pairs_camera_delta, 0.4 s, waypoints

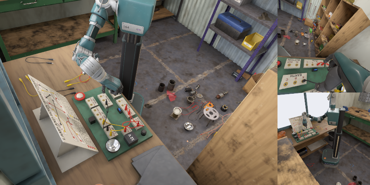R -141 -3 1097, -14 62 77, 99 6 13, 50, tips 15 2 125, 15 90 124, 7 44 74, -10 40 66, -21 39 60. Base. Camera 1791, 14 -66 -74

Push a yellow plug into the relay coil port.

position x=-2 y=-10 z=+6 rotation rx=-2.5 ry=+5.7 rz=+7.5 grip=-24 thumb thumb_x=+1 thumb_y=+15 thumb_z=-18 index index_x=+1 index_y=-20 index_z=-17 middle middle_x=+0 middle_y=+0 middle_z=+0 ring ring_x=+0 ring_y=+0 ring_z=+0 little little_x=+0 little_y=+0 little_z=+0 | base forward=+0 left=+0 turn_left=+0.0
